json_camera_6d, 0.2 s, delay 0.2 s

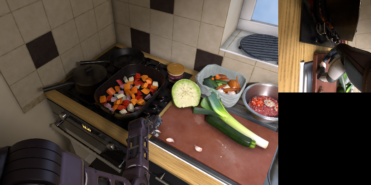R 84 168 1023, 59 56 58, -8 -68 73, 8, tips 14 21 90, 15 47 92, 5 36 60, -8 34 54, -18 33 48. Camera 1741, -4 -73 -68
{"arm": {"position": [0.084, 0.168, 1.023], "rotation": [-0.805, 0.477, 0.352, -0.080, -0.676, 0.733], "gripper": 0.008, "thumb": [0.014, 0.021, 0.090], "index": [0.015, 0.047, 0.092], "middle": [0.005, 0.036, 0.060], "ring": [-0.008, 0.034, 0.054], "little": [-0.018, 0.033, 0.048]}}

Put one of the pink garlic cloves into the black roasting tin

{"arm": {"position": [0.076, 0.135, 1.000], "rotation": [-0.805, 0.478, 0.352, -0.080, -0.676, 0.733], "gripper": 0.006, "thumb": [0.014, 0.022, 0.090], "index": [0.015, 0.046, 0.091], "middle": [0.005, 0.036, 0.061], "ring": [-0.008, 0.034, 0.054], "little": [-0.017, 0.033, 0.048]}}
